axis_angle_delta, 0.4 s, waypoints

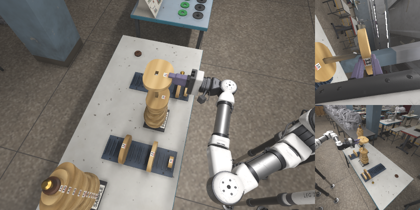R 755 -119 437, 100 0 1, -1 1 100, 21. Base. Camera 697 348 1057, 11 -47 -88, -97 -25 1

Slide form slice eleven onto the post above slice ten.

position: -0.2 -0.3 -7.9; rotation: 0.11 -0.99 -0.03 0.2; gripper: 0.0
